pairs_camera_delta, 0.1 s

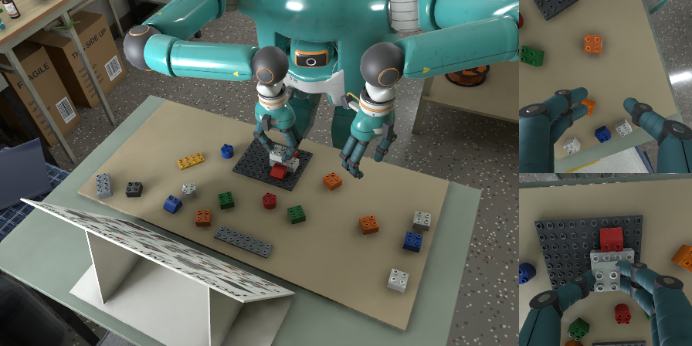R 43 -54 999, 10 66 75, 88 29 -37, 20, tips 0 -18 146, 12 20 147, -12 20 147. L 221 -22 875, 8 66 75, 84 -45 31, 44, tips 0 31 146, 12 -30 147, -12 -30 147. Base. Camera 784, -8 -66 -75

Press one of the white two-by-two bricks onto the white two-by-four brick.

R: position x=+12 y=+3 z=+6 rotation rx=+0.2 ry=+0.0 rz=+0.1 grip=-15 thumb thumb_x=+0 thumb_y=+11 thumb_z=-4 index index_x=+0 index_y=-9 index_z=-3 middle middle_x=+0 middle_y=-9 middle_z=-3 | L: position x=+0 y=+0 z=+1 rotation rx=+0.1 ry=+0.0 rz=+0.0 grip=+1 thumb thumb_x=+0 thumb_y=+0 thumb_z=+0 index index_x=+0 index_y=+0 index_z=+0 middle middle_x=+0 middle_y=+0 middle_z=+0 | base forward=+0 left=+0 turn_left=+0.0
